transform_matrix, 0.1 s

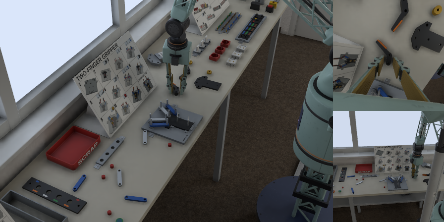R 717 49 830, 0 0 -100, -96 -28 0, 36. Base. Camera -1 1554 2105, 35 -68 -65, -89 -46 0
matrix: 0.278 -0.961 -0.005 0.717 -0.961 -0.278 0.002 0.049 -0.003 0.004 -1.000 0.830; gripper: 0.036
base: 0.000 0.000 0.000

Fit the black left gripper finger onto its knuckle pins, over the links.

matrix: 0.278 -0.961 0.000 0.716 -0.961 -0.278 0.002 0.049 -0.002 -0.001 -1.000 0.826
